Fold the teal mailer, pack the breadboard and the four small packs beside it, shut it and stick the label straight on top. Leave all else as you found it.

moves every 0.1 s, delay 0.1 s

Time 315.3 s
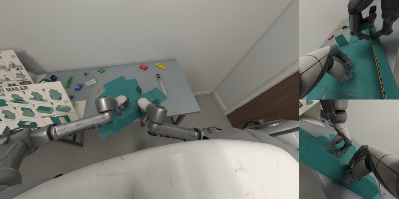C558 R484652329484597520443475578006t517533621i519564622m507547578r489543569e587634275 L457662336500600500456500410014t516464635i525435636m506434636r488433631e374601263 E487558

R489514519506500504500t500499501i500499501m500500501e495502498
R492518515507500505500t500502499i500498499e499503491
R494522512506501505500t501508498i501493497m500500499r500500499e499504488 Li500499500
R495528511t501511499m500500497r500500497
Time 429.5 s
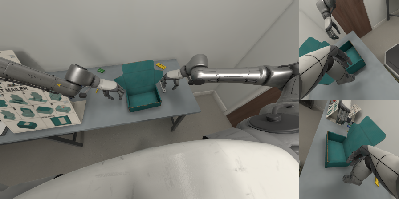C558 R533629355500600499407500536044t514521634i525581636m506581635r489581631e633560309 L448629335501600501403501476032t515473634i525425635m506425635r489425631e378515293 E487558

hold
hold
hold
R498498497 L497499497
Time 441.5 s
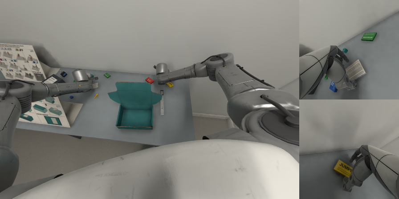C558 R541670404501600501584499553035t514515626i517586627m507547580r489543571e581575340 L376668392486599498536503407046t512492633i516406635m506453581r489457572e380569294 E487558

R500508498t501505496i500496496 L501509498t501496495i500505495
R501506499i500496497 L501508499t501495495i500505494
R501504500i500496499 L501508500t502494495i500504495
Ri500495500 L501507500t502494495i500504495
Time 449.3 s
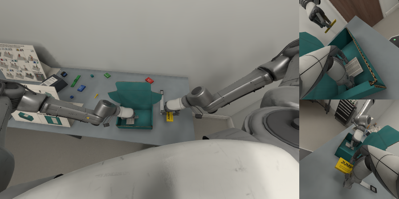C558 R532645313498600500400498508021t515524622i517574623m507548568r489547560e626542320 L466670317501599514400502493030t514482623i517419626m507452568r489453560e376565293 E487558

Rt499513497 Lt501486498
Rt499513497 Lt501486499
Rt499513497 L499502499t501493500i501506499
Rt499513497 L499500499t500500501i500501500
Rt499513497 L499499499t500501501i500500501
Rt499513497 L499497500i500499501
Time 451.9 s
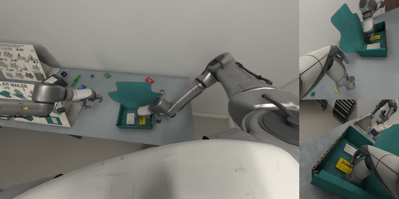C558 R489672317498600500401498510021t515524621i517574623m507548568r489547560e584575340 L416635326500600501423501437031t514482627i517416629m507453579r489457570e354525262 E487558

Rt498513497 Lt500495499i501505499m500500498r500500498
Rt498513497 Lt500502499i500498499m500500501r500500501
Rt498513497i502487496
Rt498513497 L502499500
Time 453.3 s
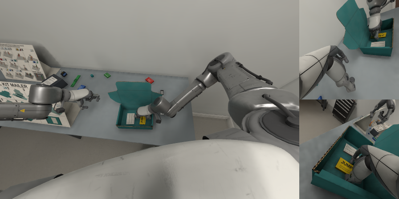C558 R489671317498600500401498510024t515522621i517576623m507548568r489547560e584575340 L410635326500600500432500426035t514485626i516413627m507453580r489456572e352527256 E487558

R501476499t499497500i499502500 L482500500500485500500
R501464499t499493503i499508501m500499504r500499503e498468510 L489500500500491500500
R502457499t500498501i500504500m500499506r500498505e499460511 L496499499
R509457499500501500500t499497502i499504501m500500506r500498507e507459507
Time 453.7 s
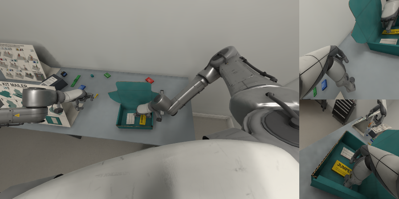C558 R489662317498600500401498510029t514519622i517580624m507548569r489546561e585567342 L403635326501600500448500414035t514485626i516413627m507453580r489456572e350530249 E487558

R521464500t499497503i499503502m500500506r500499505e520463500
R536476500500502499500t500498502i500504503m500500505r500499505
R549487500500504499500m500500504
R556492501499505499500
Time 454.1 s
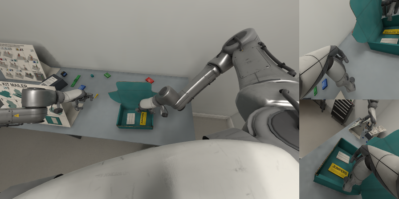C558 R497647317498600500401498512035t514515626i516585626m507547577r489544569e593552342 L403635326501600500448500414035t514485626i516413627m507453580r489456572e350530249 E487558

R557493502499504500500t500499501i500501501m500500502
R556494502500504499500r500500501
R556493501500504499500e546476461
R555492500499504499500
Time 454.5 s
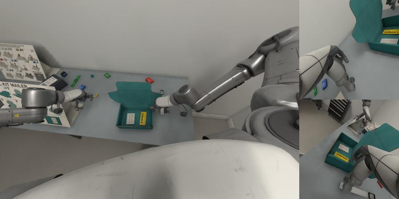C558 R520644318499600500402499519036t513515626i516587628m507547580r489544571e617546328 L402635326501600500448500414035t514485626i516413627m507453580r489456572e349530249 E487558

R552492499499504499500
R533495498499503499500
R512498498
R500500500
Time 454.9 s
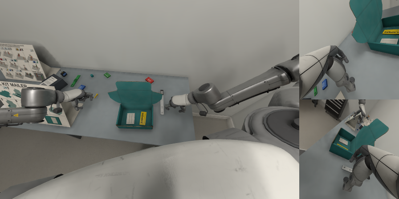C558 R540640318499600500403499524036t513515626i516587628m507547580r489544571e632536312 L402634326501600500448500414035t514485626i516413627m507453580r489456572e349529249 E487558

hold
hold
hold
R502499498
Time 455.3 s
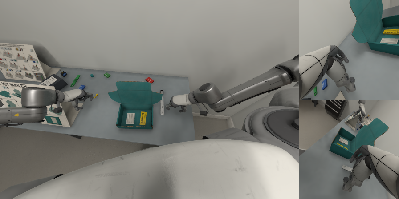C558 R540640318500600499403500524036t513515626i516587628m507547580r489544571e633536312 L402634326501600500448500414035t514485626i516413627m507453580r489456572e350529249 E487558

R502499498
hold
R500500499
L500499499
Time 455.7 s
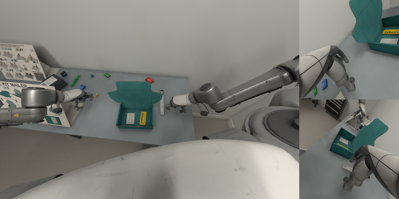C558 R540640318500600499403500524036t513515626i516587628m507547580r489544571e633536312 L402634326501600500448500414035t514485626i516413627m507453580r489456572e349529249 E487558

hold
R501497499e499498501 L501497498e501497504
R501492499e499492501 L501491499e501491504
R500484499e499485501 L500484499e501484503
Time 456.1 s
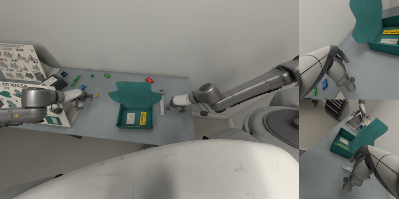C558 R541641318500600499403500524036t513515626i516587628m507547580r489544571e633537312 L402635326501600500448500414035t514485626i516413627m507453580r489456572e349530249 E487558

R500477499e499478500 L500477499e501478502
R500475499e499477500 L500475499e501477502
R501479499e499479501 L500478498e501480502
R501481499e499481502 L501481499e501482503
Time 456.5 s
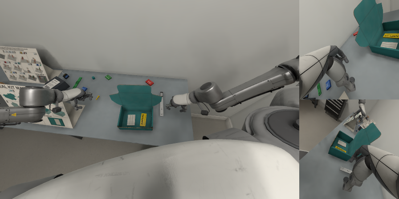C558 R540639318500600499403500524036t513515626i516587628m507547580r489544571e633536311 L402633326501600500448500414035t514485626i516413627m507453580r489456572e350529249 E487558

R500481499e499482502 L501481499e501482503
R500481499e499481502 L501480499e500481503
R500478499e499479502 L500478499e500479502
R500479499e499479502 L500479499e500480503
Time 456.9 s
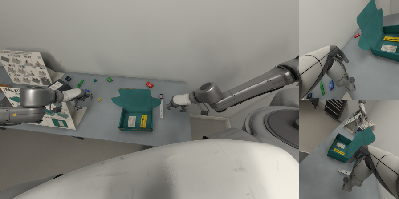C558 R540639318500600499403500524036t513515626i516587628m507547580r489544571e633536311 L402633326501600500448500414035t514485626i516413627m507453580r489456572e350529249 E487558

R500485499e498485503 L500485499e500485503
R501493499e499493502 L501493499e500494503
Re499498501 Le500499502
R500499499
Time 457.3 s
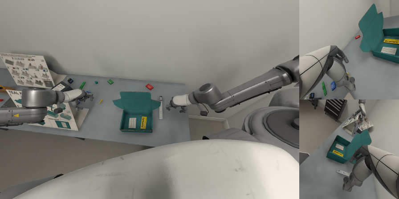C558 R541641318500600499403500524036t513515626i516587628m507547580r489544571e633536312 L403635326501600500448500414035t514485626i516413627m507453580r489456572e350530250 E487558

hold
hold
B500500499
B501505493
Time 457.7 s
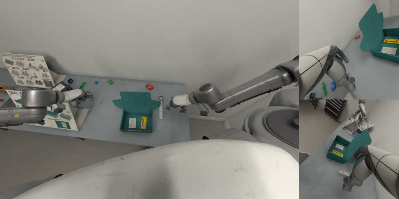C558 R541641318500600499403500524036t513515626i516587628m507547580r489544571e633536312 L402635326501600500448500414035t514485626i516413627m507453580r489456572e349529249 E487558

L500499499 B503513481
B505523467
B507532454
B510540444
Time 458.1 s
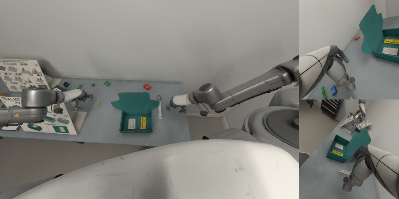C558 R540641318500600499403500524036t513515626i516587628m507547580r489544571e631536314 L402634326500600500448500414035t514485626i516413627m507453580r489456572e349529247 E487558

B512546435
B513550428
B514552425
B514552424
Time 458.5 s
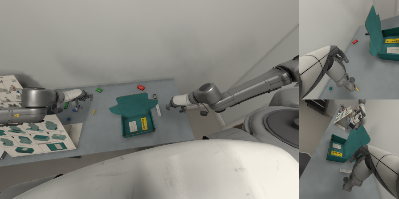C558 R541641318500600499403500524036t513515626i516587628m507547580r489544571e633536316 L402635326501600500448500414035t514485626i516413627m507453580r489456572e352529246 E487558

B513551426
B512548431
B511543438
B509536448
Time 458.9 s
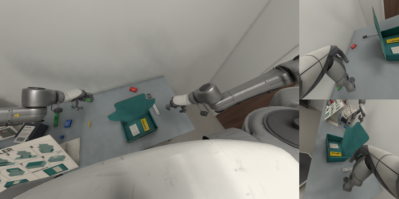C558 R541641318500600499403500524036t513515626i516587628m507547580r489544571e633536315 L403635326501600500448500414035t514485626i516413627m507453580r489456572e352529246 E487558

B507528460
B504519473
B502509487
hold
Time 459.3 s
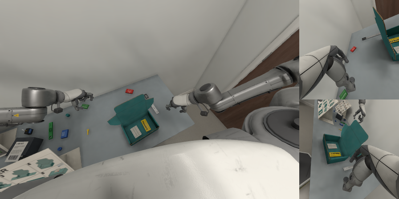C558 R541640318500600499403500524036t513515626i516587628m507547580r489544571e634536312 L403635326501600500448500414035t514485626i516413627m507453580r489456572e351529249 E487558

hold
hold
hold
hold
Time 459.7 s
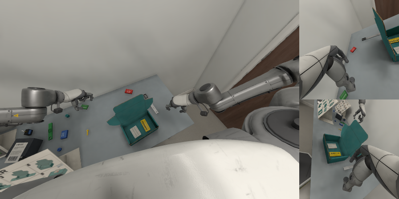C558 R540641318500600499403500524036t513515626i516587628m507547580r489544571e632536312 L402634326500600500448500414035t514485626i516413627m507453580r489456572e349529249 E487558

L485513508501496502500
L472526516502492504500
L465533520503490505500
L465534521503490505500
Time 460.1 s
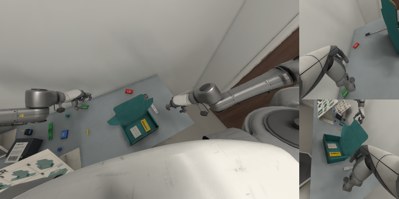C558 R540641318500600499403500524036t513515626i516587628m507547580r489544571e633536312 L395642331497600501455500411035t514485626i516413627m507453580r489456572e349534250 E487558

L465534520503490506500
L465533519503490506500
L465533520504490506500
L465533520504490506500
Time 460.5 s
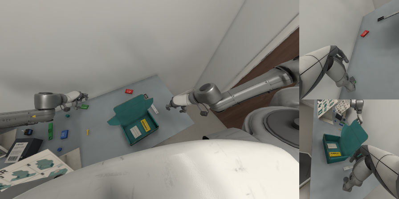C558 R541641318500600499403500524036t513515626i516587628m507547580r489544571e633536311 L379656339489599503468499405035t514485626i516413627m507453580r489456572e350548252 E487558

L464533520504490506500
L464532520503490506500
L465533520503490506500
L468531519503491506500
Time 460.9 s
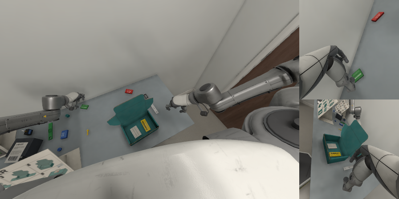C558 R541640318500600499403500524036t513515626i516587628m507547580r489544571e633536311 L364671348481598504482501402035t514485626i516413627m507453580r489456572e353564255 E487558

L480520511503494504500
L493506503
hold
hold
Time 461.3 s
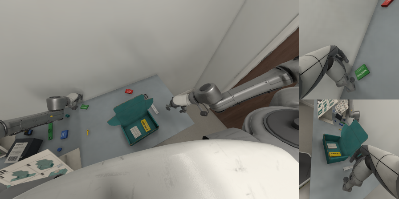C558 R541641318500600499403500524036t513515626i516587628m507547580r489544571e633536311 L356678352477597505489503401035t514485626i516413627m507453580r489456572e357575257 E487558

hold
hold
L500500501
L500500501
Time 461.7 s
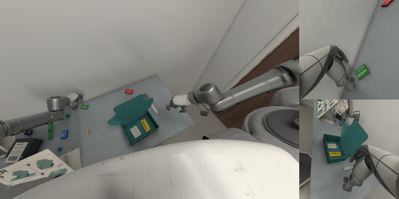C558 R541641318500600499403500524036t513515626i516587628m507547580r489544571e633536311 L356678353477597506489503401035t514485626i516413627m507453580r489456572e357575257 E487558

hold
hold
L501514499500501500500
L501529498
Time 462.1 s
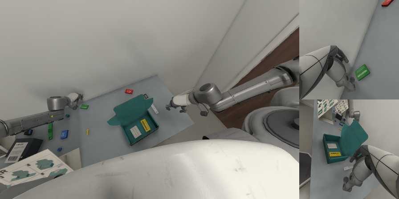C558 R541641318500600499403500524036t513515626i516587628m507547580r489544571e633536311 L356678353477597506488503401035t514485626i516413627m507453580r489456572e357575257 E487558

L501533498500501500500
L500528499
L501521499501501501500
L502515498t501498498i500502498
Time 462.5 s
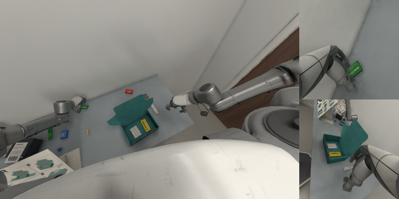C558 R541641318500600499403500524036t513515626i516587628m507547580r489544571e633536311 L356692353477597506487503401035t514485626i516413627m507453580r489456572e362587257 E487558

L501509498t501495496i500505496
L501506499500500500500t500499500i500502500
L501505500t500495500i500504500m500500498r500500498
L501505500t500490500i501509499m500500496r500500497
